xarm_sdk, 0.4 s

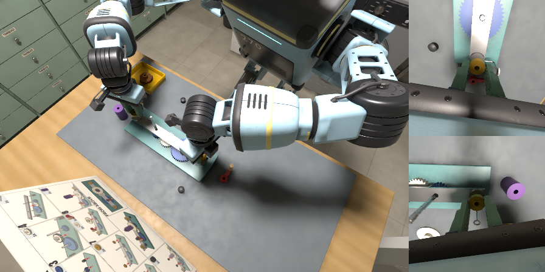R 598 -144 94, 0 0 -100, 40 -92 0, 27. L 555 123 94, 0 0 -100, -100 -4 0, 28. Base. Camera 713 291 676, -32 -32 -89, -70 72 0
right.set_servo_cartesian([597.6, -144.3, 94.0, 179.9, 0.1, 23.5])
right.set_gripper_position(210)
left.set_servo_cartesian([555.0, 123.2, 94.5, -179.8, 0.2, -87.8])
left.set_gripper_position(218)
base.move(0.0, 0.0, 0.0)

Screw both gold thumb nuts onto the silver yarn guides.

right.set_servo_cartesian([597.6, -144.8, 92.0, 179.9, 0.0, 23.5])
right.set_gripper_position(164)
left.set_servo_cartesian([555.1, 123.1, 91.9, -179.8, 0.2, -87.8])
left.set_gripper_position(157)
